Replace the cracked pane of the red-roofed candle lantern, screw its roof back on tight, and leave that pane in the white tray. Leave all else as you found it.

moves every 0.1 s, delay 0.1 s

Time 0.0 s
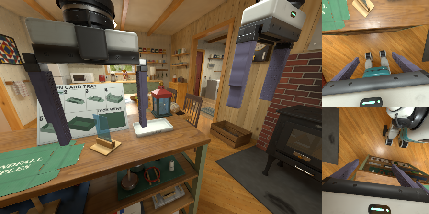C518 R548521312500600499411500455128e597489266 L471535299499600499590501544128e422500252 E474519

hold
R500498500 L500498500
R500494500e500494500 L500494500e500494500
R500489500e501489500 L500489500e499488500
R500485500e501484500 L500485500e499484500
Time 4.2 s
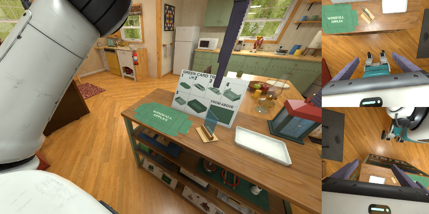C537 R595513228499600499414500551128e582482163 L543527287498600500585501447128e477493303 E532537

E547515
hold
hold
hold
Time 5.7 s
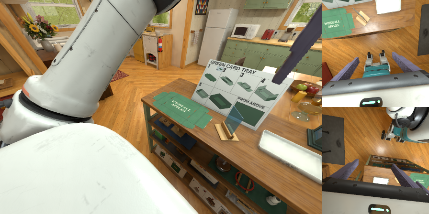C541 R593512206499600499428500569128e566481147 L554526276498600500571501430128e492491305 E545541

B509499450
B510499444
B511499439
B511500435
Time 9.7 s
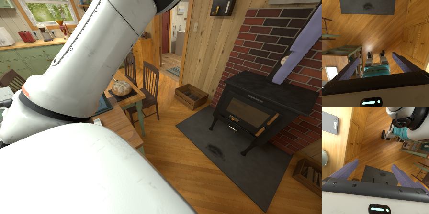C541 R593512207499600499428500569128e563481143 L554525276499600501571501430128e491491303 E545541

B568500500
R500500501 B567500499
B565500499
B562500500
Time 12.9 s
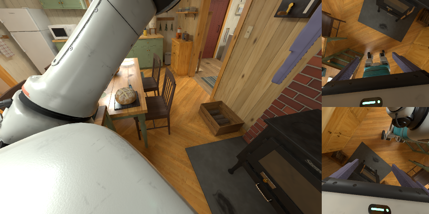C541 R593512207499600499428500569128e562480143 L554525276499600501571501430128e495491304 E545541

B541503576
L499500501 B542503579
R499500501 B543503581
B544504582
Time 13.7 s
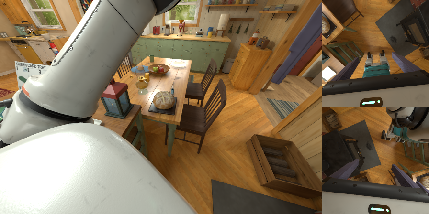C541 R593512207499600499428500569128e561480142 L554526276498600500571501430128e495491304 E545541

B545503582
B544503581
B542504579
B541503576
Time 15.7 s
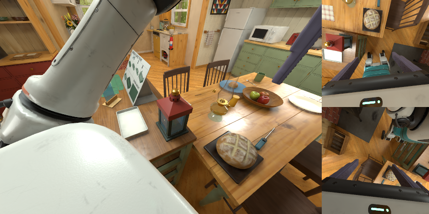C541 R593512207499600499428500569128e565480146 L554526276498600500571501430128e494491305 E545541

hold
hold
hold
hold
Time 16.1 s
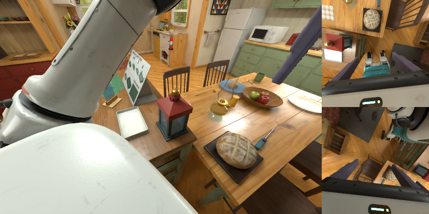C541 R593512207499600499428500569128e566480146 L554526276498600500571501430128e494491305 E545541

hold
L499500501500502500460
L499501502500504500460e496497501
L498502503500506500460
L497502504500508500460e494497503
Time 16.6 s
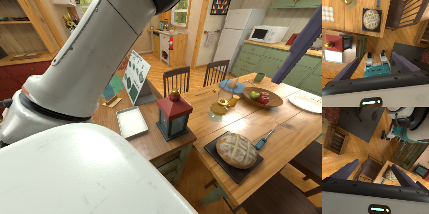C541 R593512207499600499428500569128e566480146 L554526276498600501569501428116e493491306 E545541

L497502505500510500466e492496503
L496502506500512500500e491495502
L496502506500514500500e490495502
L496503507500514500500e491496504
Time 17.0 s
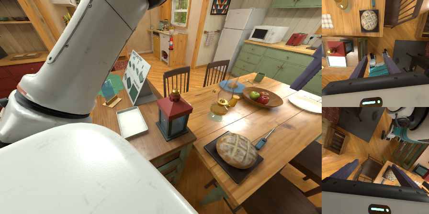C541 R593512207499600499428500569128e566480146 L553527278499600501557501418060e490489307 E545541

L495503508500514500500
L494504509500515500500e491499507
L494504510500515500500e489497506
L494504510500514500500
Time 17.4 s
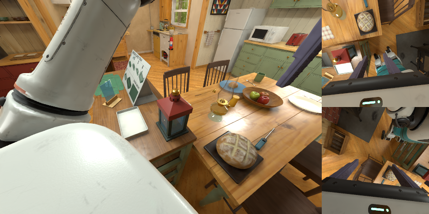C541 R593512207499600499428500569128e566480146 L550528282499600501537501407060e486488310 E545541

L494505510500514500500
L493505511500515500500e493504509
L493504511500515500500e490500507
L493504510500514500500e490498506
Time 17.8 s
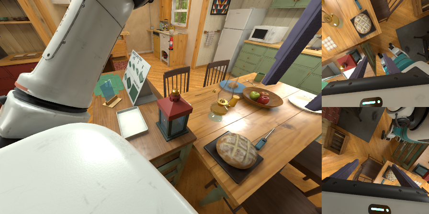C541 R593512207499600499428500569128e566480146 L547530286499600501515501401060e482489314 E545541

L493504510500514500500
L494504511500514500500
L494505511501514500500
L493505511501514500500e491501506
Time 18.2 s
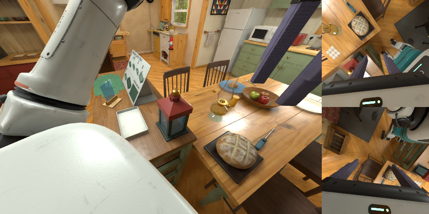C541 R593512207499600499428500569128e566481146 L544532291500600501493501400060e479490317 E545541

L493505510500515501500e489498503
L494505510500515500500
L494505511500514500500
L493505512500514500500
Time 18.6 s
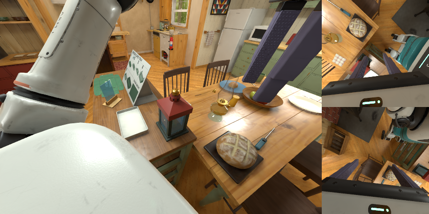C541 R593512207499600499428500569128e566480146 L541535296500600502471502404060e475491320 E545541

L494505511500514500500e493505507
L494505510500515500500e491500504
L494505510500515500500e490498503
L493504511500514500500
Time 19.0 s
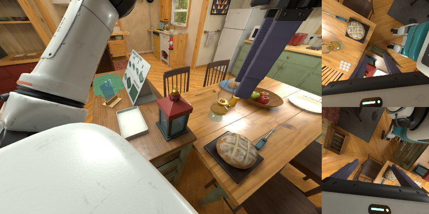C541 R593512207499600499428500569128e566480146 L538537301500600501450501413060e471493324 E545541

L493505510500514500500
L493505510500514500500
L493505511501514500500e491501504
L493505511501515500500e489497501
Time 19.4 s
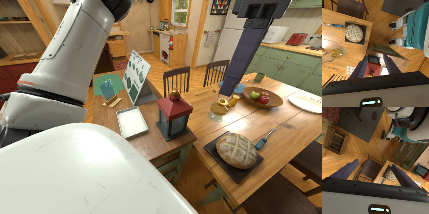C541 R593512207499600499428500569128e566480146 L534539306501600501432502427060e468495327 E545541

L493504510500515500500
L493504510500514500500
L494505511500514501500
L494505512500514501500e494505505
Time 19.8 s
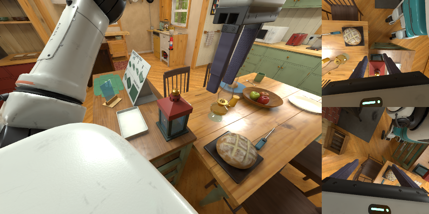C541 R593512207499600499428500569128e566480146 L531541311501600502417502444060e463496329 E545541

L494504511500514500500e490501503
L493504510500515500500e488499502
L493505510500515500500
L493505511500514500500
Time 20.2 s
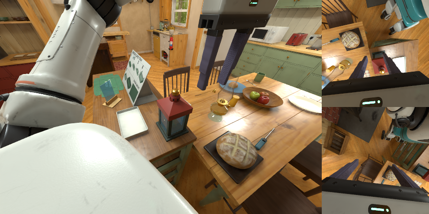C541 R593512207499600499428500569128e566481146 L528543316501600501407501464060e460498330 E545541

L493505512500514500500
L494504512500514500500
L494505511500515500500e493505503
L493506511501515500500e490501501
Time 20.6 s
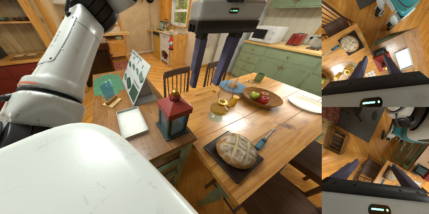C541 R593512207499600499428500569128e566481146 L525545321501600501401502485060e457501333 E545541

L493505510501514500500e490499500
L494505510500514500500
L494505511500514500500
L493505511500514500500
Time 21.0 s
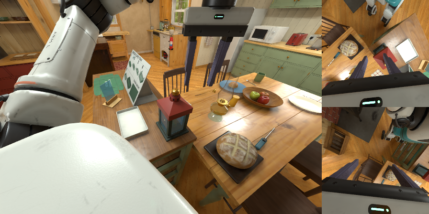C541 R593512207499600499428500569128e566480146 L523547326502600501400502508060e453502334 E545541

L493504510500514500500e493505503
L494504510500515500500
L494505510500515500500
L493505510500514500500
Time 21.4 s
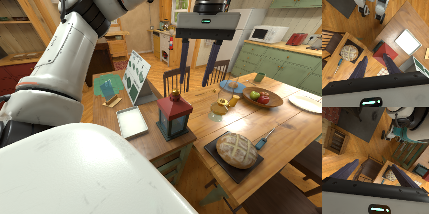C541 R593512207499600499428500569128e566480146 L520549331502600500405502530060e450505336 E545541

L493505511500514500500
L493504511500514500500e493504502
L494504510501514500500e492500500
L494505510501515500500e491498499
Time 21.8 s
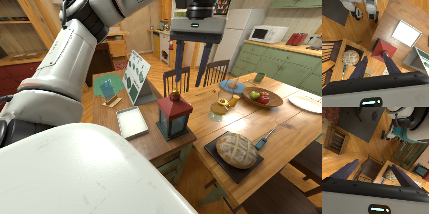C541 R593512207499600499428500569128e566480146 L517552336502600499414502551060e447508337 E545541

L494505511500515500500
L494505511500514500500
L494505510500514500500
L494504509500515500500
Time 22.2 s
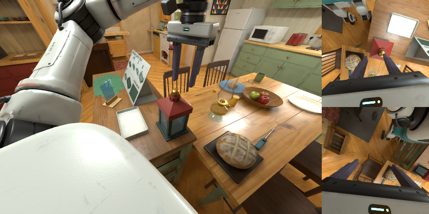C541 R593512207499600499428500569128e566480146 L515554341502600500427502569060e444509338 E545541

L494504508500514500500
L495504508500514500500e495502500
L496503507500514500500
L496502505500513500500
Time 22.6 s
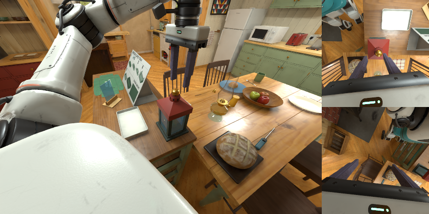C541 R593512207499600499428500569128e566480146 L512556344502600499445502583060e441511338 E545541

L497502505500511500500
L498502505501509500500
L498501503501506500500
L499501502500504500500
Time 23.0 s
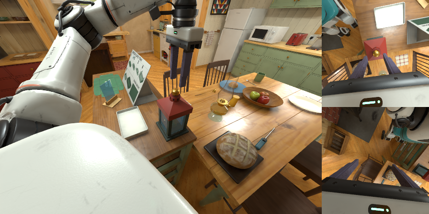C541 R593512207499600499428500569128e566480146 L511557347502600499460502592060e440513339 E545541

hold
L500500500500501500500
L500500500
hold
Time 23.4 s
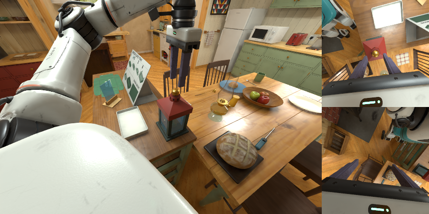C541 R593512207499600499428500569128e566480146 L511557347502600499464501593060e440513339 E545541

hold
R501501501501500500500
R502503502503501501500
R503506504506502502500e502505492
R505510507509504503500
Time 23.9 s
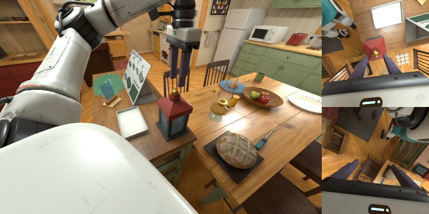C541 R593512207498600501428498569128e566481145 L511557347502600499464501593060e440513339 E545541

R507512511512505505500e504512486
R508514514515505506500e505515484
R508515518518507508500e507520481
R508515523521508510500e509524479
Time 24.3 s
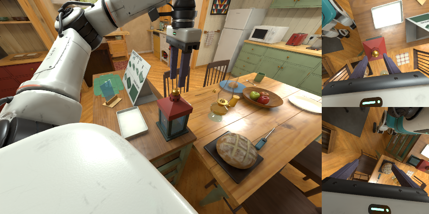C541 R596517212492598519434480572128e568486139 L511557347502600499464501593060e440513339 E545541

R509514527523509511500e510527479
R508511531525510513500e512531480
R507508535526510516500e514536482
R506506539526511519500e516539485
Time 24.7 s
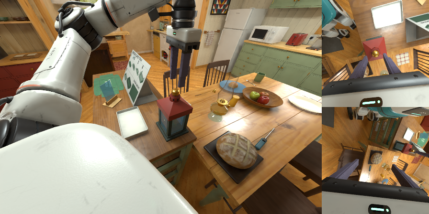C541 R600524223481583553450445567128e573498130 L511557347502600499464501593060e440513339 E545541

R505503542526511522500e518542488
R504499544526511525500
R502498545525511529500
R501501547522510532500
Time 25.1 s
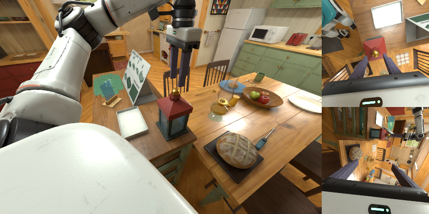C541 R602524242470546583485411544128e581516126 L511557347502600499464501593060e440513339 E545541

R499507548518508535500e525546511
R496515548513506536500
R491523548508504535500e525544524 Le500499500
R484531548504502534500
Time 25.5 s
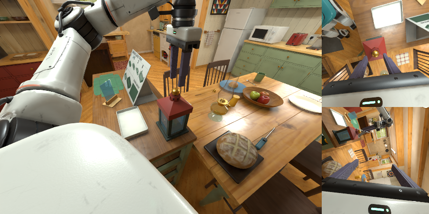C541 R601528262468505595538409517128e592537130 L511556347502600499464501593060e440513339 E545541

R474536550500500533500e522537533
R467541547495499531500
R459539543493498528500e515528536
R451541538490496525500
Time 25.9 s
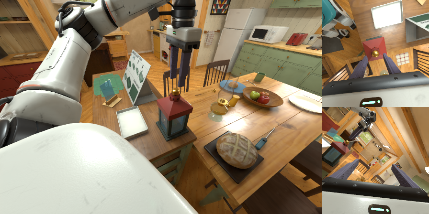C541 R591543284471489595578439517128e602554145 L511557347502600499464501593060e440513339 E545541

R446541532488495521500
R444540526487495517500
R444537519487494514500
R446535513487494511500
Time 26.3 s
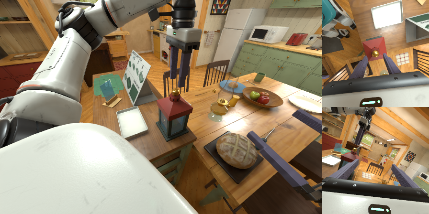C541 R568561298468494594591472530128e606565161 L511557347502600499464501593060e440513339 E545541

R450532507487495509500
R457527503489495507500e502506524
R464522500491495504500
R471518499492496503500
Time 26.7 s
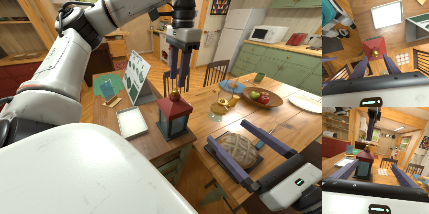C541 R546575302460506592591492540128e607569174 L511557347502600499464501593060e440513339 E545541

R480513499494497502500
R489508499
R496503499499499500500
R499500499
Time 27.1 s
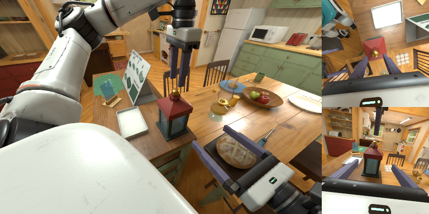C541 R536581302456512589590498544128e608570180 L511557347502600499464501593060e440513339 E545541

hold
hold
R500502501
R499504502501500500500
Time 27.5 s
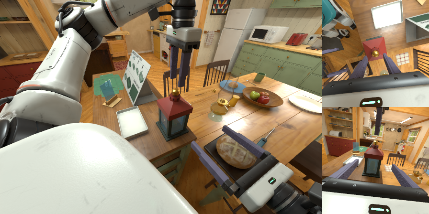C541 R536581302456512589589499545128e608569180 L511557347502600499464501593060e440513339 E545541

R498507504502500501500
R497509505502500502500
R495511505503500502500
R494513506504500502500
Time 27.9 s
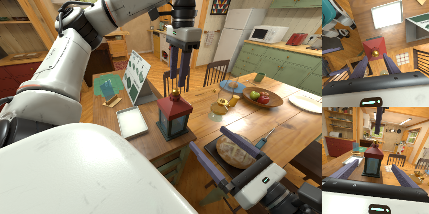C541 R535584303455510589589499545128e606574180 L511557347502600499464501593060e440513339 E545541

R494514508504501502500
R495515509504501502500
R494515509504500502500
R494514509504500502500
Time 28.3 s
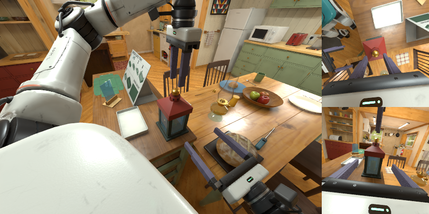C541 R533590307456503590590499544128e599586181 L511557347502600499464501593060e440513339 E545541

R493513510504500502500
R493512511504500502500
R493512512504500502500
R492512512504501502500
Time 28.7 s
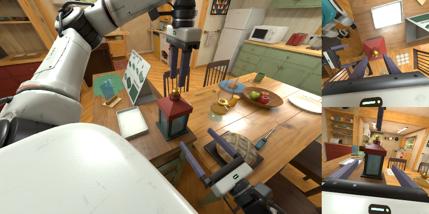C541 R529596311455496589589499545128e591596183 L511557347502600499464501593060e440513339 E545541

R492510513504501502500
R493509514504500502500
R492508514504500502500
R492506515504500502500
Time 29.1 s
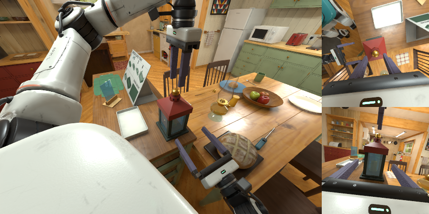C541 R526601317456489589590499545128e581604186 L511557347502600499464501593060e440513339 E545541

R492504515504500502500
R492503516504501502500
R491501516
R492500517
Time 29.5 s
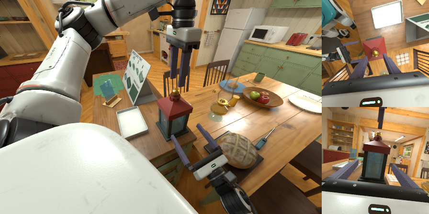C541 R522603324456482588590499544128e571610192 L511557347502600499464501593060e440513339 E545541

R493499517e497497518
R492499517
R491498517
R490498516
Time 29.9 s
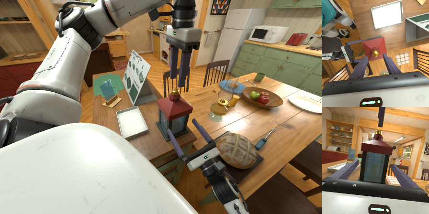C541 R519602331457481588590499544128e568610200 L511557347502600499464501593060e440513339 E545541

R492497516
R493497515
R494498512
R495498510
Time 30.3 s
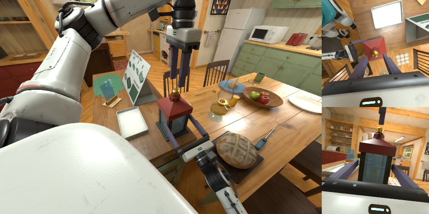C541 R515601339457481588590499544128e565609207 L511557347502600499464501593060e440513339 E545541

R496499508
R497499506
R499500503
hold
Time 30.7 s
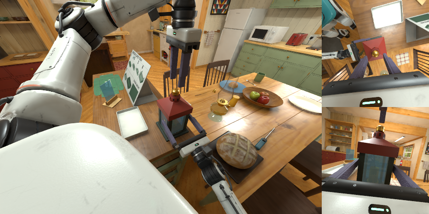C541 R513601342457481588590499544128e563609210 L511557347502600499464501593060e440513339 E545541

hold
R500500500500500500493
R500500500
hold
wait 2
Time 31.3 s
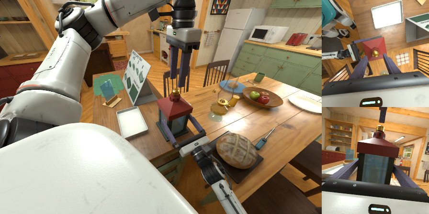C541 R513601342457481588590499544121e563609211 L511557347502600499464501593060e440513339 E545541

R500500500500500500493
hold
R500500500500500500493
hold
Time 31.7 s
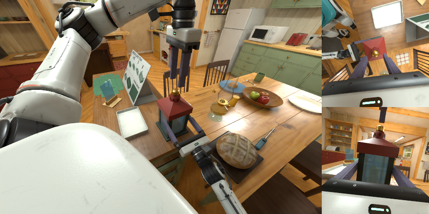C541 R513601342457481588590499544112e563609211 L511557347502600499464501593060e440513339 E545541

hold
hold
R500500500500500500493
hold
hold
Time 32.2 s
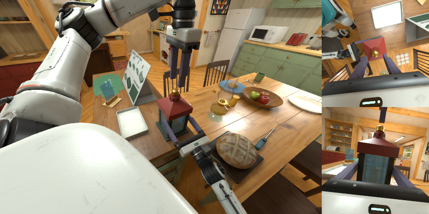C541 R513601342457481588590499544112e563609211 L511557347502600499464501593060e440513339 E545541

L500503500
L499506500
L499509500
L500511500500500500486
L500512500
